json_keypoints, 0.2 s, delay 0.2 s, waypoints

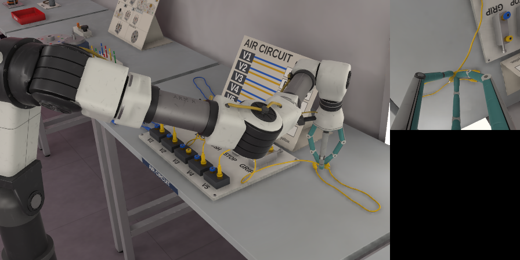R 612 -565 74, 13 9 -99, 99 10 14, 5, tips 0 -11 198, 6 6 198, -2 7 197. Base. Camera -669 -834 902, 78 41 -48, 43 -90 -7
{"arm": {"points": [596.1, -576.6, 192.1, 599.3, -566.7, 71.9, 623.9, -564.2, 75.4], "thumb": [0.0, -11.2, 198.2], "index": [6.2, 5.6, 197.6], "middle": [-2.5, 6.6, 196.7]}, "base": [0.0, 0.0, 0.000]}

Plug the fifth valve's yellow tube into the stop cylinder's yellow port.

{"arm": {"points": [581.5, -602.3, 205.2, 600.5, -556.0, 94.8, 632.4, -555.2, 105.8], "thumb": [0.0, 8.2, 191.0], "index": [-13.2, -7.5, 188.2], "middle": [13.7, -7.4, 187.6]}, "base": [-0.1, 0.8, 0.000]}
